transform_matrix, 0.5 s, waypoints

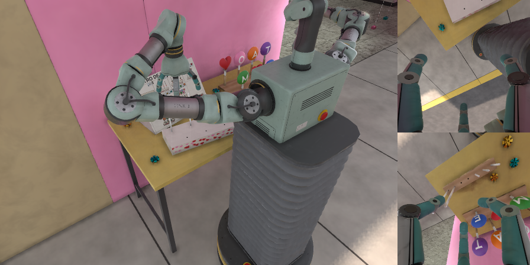R 465 -569 298, 0 1 -100, 85 53 0, 67, tips 0 -48 147, 34 19 147, -33 19 147. L 242 338 469, 0 0 -100, 0 -100 0, 142, tips 0 82 147, 71 -41 147, -71 -41 147. Base. Camera -475 684 988, 65 -38 -66, -54 -84 -4
right matrix: -0.533 0.846 0.001 0.465 0.846 0.533 0.006 -0.569 0.004 0.004 -1.000 0.298; gripper: 0.067; thumb: 0.000 -0.048 0.147; index: 0.034 0.019 0.147; middle: -0.033 0.019 0.147
left matrix: 1.000 0.001 -0.002 0.242 0.001 -1.000 0.001 0.338 -0.002 -0.001 -1.000 0.469; gripper: 0.142; thumb: 0.000 0.082 0.147; index: 0.071 -0.041 0.147; middle: -0.071 -0.041 0.147
base: 0.000 0.000 0.000

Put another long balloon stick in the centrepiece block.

right matrix: -0.538 0.843 0.000 0.453 0.843 0.538 -0.001 -0.616 -0.001 0.000 -1.000 0.306; gripper: 0.033; thumb: 0.000 -0.025 0.147; index: 0.019 0.011 0.147; middle: -0.019 0.011 0.147
left matrix: 1.000 0.001 -0.001 0.242 0.001 -1.000 0.000 0.339 -0.001 -0.001 -1.000 0.469
base: 0.000 0.000 -0.001
